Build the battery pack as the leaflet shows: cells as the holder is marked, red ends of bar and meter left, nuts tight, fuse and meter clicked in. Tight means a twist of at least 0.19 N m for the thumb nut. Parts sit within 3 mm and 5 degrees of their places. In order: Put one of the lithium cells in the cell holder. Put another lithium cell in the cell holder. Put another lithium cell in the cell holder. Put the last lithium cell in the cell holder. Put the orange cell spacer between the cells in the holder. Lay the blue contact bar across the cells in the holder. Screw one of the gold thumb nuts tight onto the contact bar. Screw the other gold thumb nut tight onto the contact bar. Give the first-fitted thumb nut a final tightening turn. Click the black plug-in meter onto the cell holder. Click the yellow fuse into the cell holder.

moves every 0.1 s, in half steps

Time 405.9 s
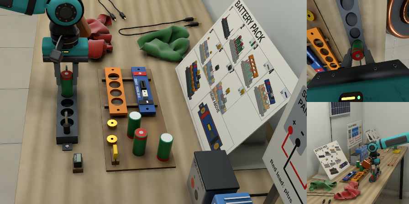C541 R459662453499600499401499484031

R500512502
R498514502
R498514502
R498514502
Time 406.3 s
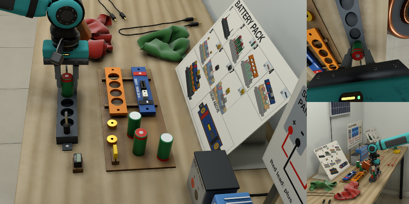C541 R459664453499600499401499484031

R498514502
R498514502
R498512500
hold
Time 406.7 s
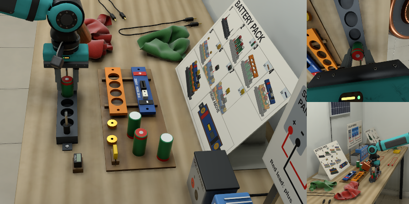C541 R459666453499600499401499484031

hold
hold
R498498500500500500500
hold
hold
hold
R498496500
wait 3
R498498500500500500515
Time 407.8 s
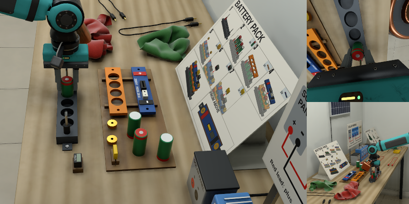C541 R459666453499600499401499484031

hold
hold
hold
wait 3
R500494498
